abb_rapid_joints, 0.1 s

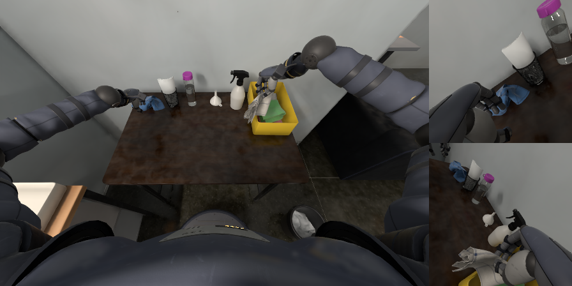R joints 81 52 -75 100 76 -62 17, 590 -192 923, 0 1 -100, 85 53 1, 0, tips 15 43 121, 21 57 124, 4 59 124, -13 55 122, -27 57 109. L joints 70 60 -84 90 42 -44 56, 650 359 803, 17 2 -98, -98 -9 -18, 32, tips 15 -24 124, 21 -70 126, 4 -70 125, -13 -71 122, -28 -72 109. Torso joints 603. Base. Head 0 57. Camera 120 0 1301, 54 0 -84, 0 -100 0
T_ROB_R: MoveAbsJ [81.0,52.1,-75.5,100.4,75.7,-62.1,17.1], vmax, fine, tool0;
T_ROB_R: g_MoveTo 0.4;
T_ROB_R: Set_thumb [14.8,42.7,121.3];
T_ROB_R: Set_index [20.9,57.4,123.9];
T_ROB_R: Set_middle [4.1,58.7,124.0];
T_ROB_R: Set_ring [-12.7,55.3,121.9];
T_ROB_R: Set_little [-27.1,57.2,109.0];
T_ROB_L: MoveAbsJ [69.8,59.9,-84.2,90.3,41.5,-44.2,55.7], vmax, fine, tool0;
T_ROB_L: g_MoveTo 31.7;
T_ROB_L: Set_thumb [14.8,-23.6,124.4];
T_ROB_L: Set_index [21.0,-70.5,125.7];
T_ROB_L: Set_middle [3.9,-70.2,125.5];
T_ROB_L: Set_ring [-12.6,-70.8,121.8];
T_ROB_L: Set_little [-27.8,-72.3,109.3];
Set_torso [603.1];
Set_base [0.0,0.0,0.0];
Set_head [0.1,57.4];

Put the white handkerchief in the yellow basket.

T_ROB_R: MoveAbsJ [81.0,54.4,-75.1,100.0,73.1,-63.2,22.0], vmax, fine, tool0;
T_ROB_R: g_MoveTo 0.0;
T_ROB_R: Set_thumb [16.2,48.3,119.2];
T_ROB_R: Set_index [20.6,52.5,122.2];
T_ROB_R: Set_middle [4.2,56.8,123.2];
T_ROB_R: Set_ring [-12.7,56.0,121.9];
T_ROB_R: Set_little [-27.5,57.7,109.0];
T_ROB_L: MoveAbsJ [69.9,60.0,-84.2,90.4,41.6,-44.3,55.6], vmax, fine, tool0;
T_ROB_L: g_MoveTo 31.9;
T_ROB_L: Set_thumb [15.0,-23.4,124.4];
T_ROB_L: Set_index [21.0,-70.0,125.7];
T_ROB_L: Set_middle [3.9,-70.3,125.4];
T_ROB_L: Set_little [-27.7,-72.5,109.3];
